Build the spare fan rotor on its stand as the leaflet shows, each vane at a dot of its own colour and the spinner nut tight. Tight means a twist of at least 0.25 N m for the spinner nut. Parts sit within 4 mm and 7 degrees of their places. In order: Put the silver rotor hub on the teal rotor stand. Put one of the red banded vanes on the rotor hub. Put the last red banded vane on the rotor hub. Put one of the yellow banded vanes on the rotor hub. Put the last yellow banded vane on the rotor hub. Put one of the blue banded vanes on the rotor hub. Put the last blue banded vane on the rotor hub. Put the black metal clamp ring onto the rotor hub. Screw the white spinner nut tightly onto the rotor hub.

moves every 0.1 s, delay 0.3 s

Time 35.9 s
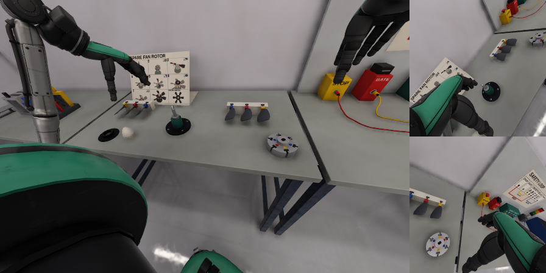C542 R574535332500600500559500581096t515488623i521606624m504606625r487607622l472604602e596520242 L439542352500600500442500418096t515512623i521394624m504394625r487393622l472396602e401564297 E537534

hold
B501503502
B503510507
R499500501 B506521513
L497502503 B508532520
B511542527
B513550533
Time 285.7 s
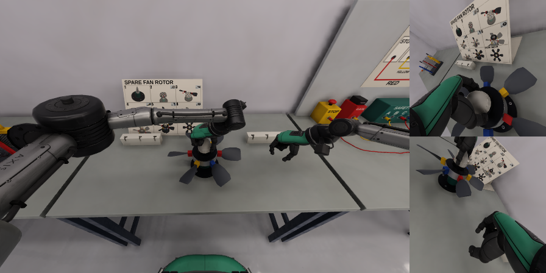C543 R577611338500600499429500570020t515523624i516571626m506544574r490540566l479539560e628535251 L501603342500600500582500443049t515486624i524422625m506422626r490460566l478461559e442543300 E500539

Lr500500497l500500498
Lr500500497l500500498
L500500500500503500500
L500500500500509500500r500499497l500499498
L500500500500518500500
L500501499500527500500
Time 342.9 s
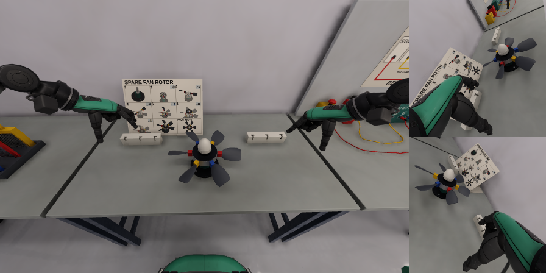C543 R586582334500600499435500576065t515492624i515600626m506544574r490540566l479539560e631536238 L428577333500600501433500426094t515508624i524399626m506399625r490460566l478461559e375537243 E500539

L493499500
hold
hold
hold
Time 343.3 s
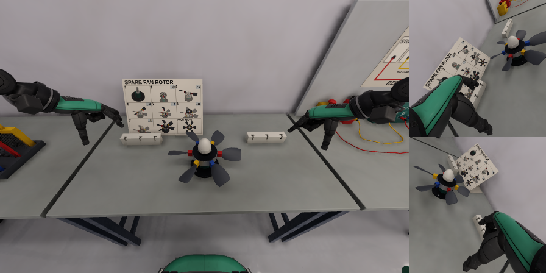C543 R587581333500600500435500576065t515492624i515600626m506544574r490540566l479539560e631536238 L419576332500600501443501418094t515508624i524399626m506399625r490460566l478461559e374536236 E500539

hold
hold
hold
hold
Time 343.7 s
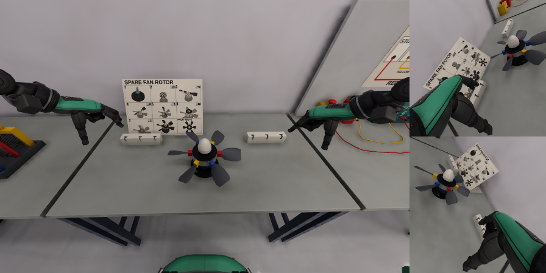C543 R587581333500600500435500576065t515492624i515600626m506544574r490540566l479539560e631536237 L418576332500600501443500418094t515508624i524399626m506399625r490460566l478461559e374536235 E500539

hold
hold
hold
hold
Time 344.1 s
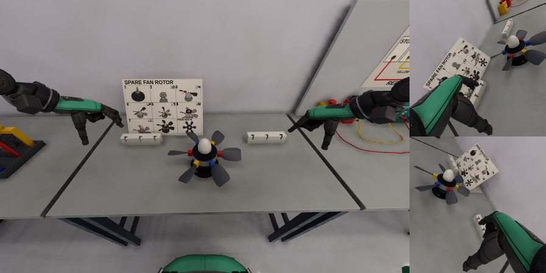C543 R587581333500600500435500576065t515492624i515600626m506544574r490540566l479539560e631536237 L418576332500600501443500418094t515508624i524399626m506399625r490460566l478461559e374536235 E500539

done
